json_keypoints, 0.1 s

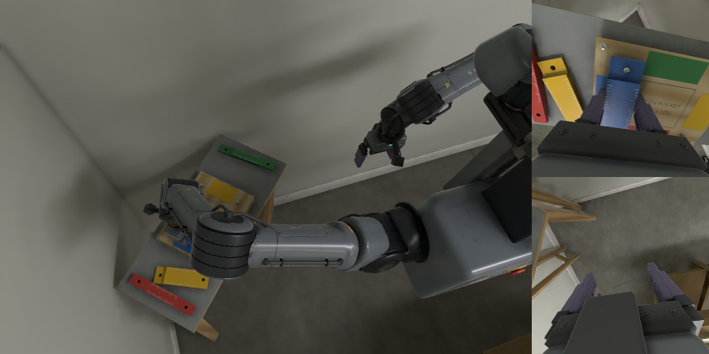R 314 64 195, 0 0 -100, 0 -100 0, 94. L 284 644 59, 0 0 -100, 72 -69 0, 49. Base. Camera -110 548 1132, 43 -15 -89, -28 -96 3
{"right": {"points": [314.1, 63.6, 315.0, 314.1, 120.6, 195.0, 314.1, 6.6, 195.0]}, "left": {"points": [284.2, 644.3, 179.2, 309.4, 620.3, 59.3, 259.3, 668.0, 59.2]}, "base": [0.0, 0.0, 0.000]}

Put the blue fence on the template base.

{"right": {"points": [314.4, 63.4, 315.1, 314.4, 120.4, 195.1, 314.4, 6.4, 195.1]}, "left": {"points": [284.7, 645.3, 175.3, 306.2, 624.8, 55.4, 263.4, 665.6, 55.3]}}
